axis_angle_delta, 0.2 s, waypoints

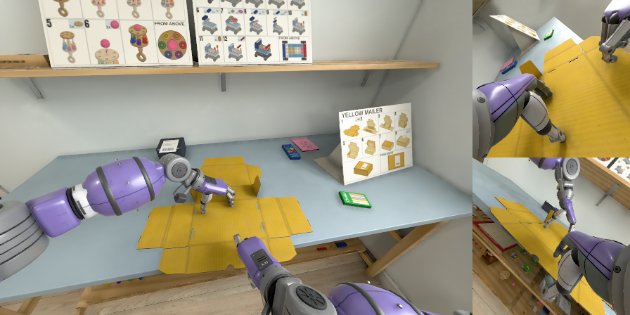R 373 -47 5, 29 10 -95, 90 31 31, 28, tips 16 17 108, 16 77 108, 6 43 74, -10 40 66. L 548 22 17, 0 1 -100, -26 97 1, 81, tips 15 2 124, 21 -94 126, 4 -94 124, -12 -97 122. Base. Head -6 35. Camera 191 -8 479, 81 -8 -58, -10 -100 0

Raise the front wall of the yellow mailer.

right position: 0.2 -0.1 0.0; rotation: -0.11 0.91 0.40 0.1; gripper: 3.0; thumb: 0.0 -0.1 -0.1; index: 0.0 0.1 -0.1; middle: 0.0 0.0 0.0; ring: 0.0 0.0 0.0
left position: -0.1 0.2 -1.3; rotation: 0.91 0.40 0.05 2.5; gripper: 8.5; thumb: 0.0 0.0 0.0; index: -0.1 -0.3 0.0; middle: -0.1 -0.6 0.2; ring: 0.0 0.0 0.0
base: 0.0 0.0 0.0
